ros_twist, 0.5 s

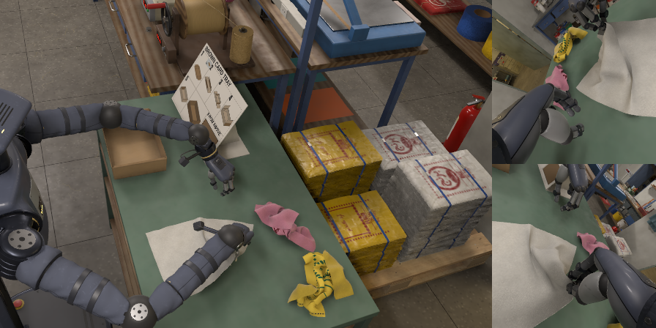R 653 -224 947, 0 0 -100, 66 75 0, 0, tips 14 38 123, 23 50 126, 2 47 124, -10 43 56, -22 42 51. L 697 22 942, 6 5 -100, -57 82 0, 20, tips 15 -29 124, 23 -64 125, 7 -64 125, -10 -40 66, -22 -39 60. Base. Camera 226 -1037 2270, 33 62 -72, 93 -36 11

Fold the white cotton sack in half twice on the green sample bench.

right_twist: {linear: {x: -0.001, y: 0.000, z: 0.000}, angular: {x: 0.00, y: 0.00, z: 0.02}}
right_gripper: {position: 0.000}
right_thumb: {thumb_x: 0.000, thumb_y: 0.000, thumb_z: 0.000}
right_index: {index_x: 0.000, index_y: 0.000, index_z: 0.000}
right_middle: {middle_x: 0.000, middle_y: 0.000, middle_z: 0.000}
right_ring: {ring_x: 0.000, ring_y: 0.000, ring_z: 0.000}
right_little: {little_x: 0.000, little_y: 0.000, little_z: 0.000}
left_twist: {linear: {x: 0.001, y: 0.000, z: -0.001}, angular: {x: 0.00, y: 0.01, z: -0.01}}
left_gripper: {position: 0.020}
left_thumb: {thumb_x: 0.000, thumb_y: 0.000, thumb_z: 0.000}
left_index: {index_x: 0.000, index_y: 0.000, index_z: 0.000}
left_middle: {middle_x: 0.000, middle_y: 0.000, middle_z: 0.000}
left_ring: {ring_x: 0.000, ring_y: 0.000, ring_z: 0.000}
left_little: {little_x: 0.000, little_y: 0.000, little_z: 0.000}
cmd_vel: {linear: {x: 0.000, y: 0.000}, angular: {z: 0.000}}
